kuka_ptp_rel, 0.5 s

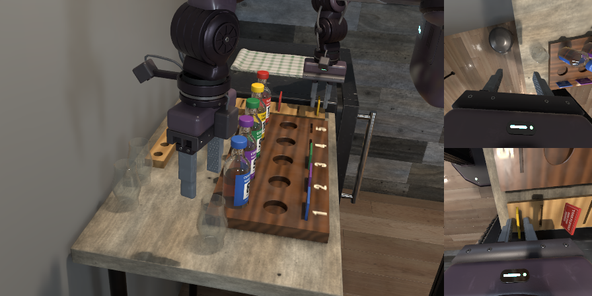R joints 107 87 -129 132 -72 -14 43, 293 -324 909, 0 0 -100, 100 0 0, 23. L joints 126 60 -127 100 -82 16 110, 473 352 1056, 0 0 -100, -27 -96 0, 66. Torso joints 781. Base. Camera 351 894 1414, 15 -86 -49, -98 -19 4

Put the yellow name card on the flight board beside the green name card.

R: PTP_REL {A1 -1.02, A2 -0.68, A3 -0.56, A4 -0.52, A5 1.49, A6 -0.74, A7 -0.21}
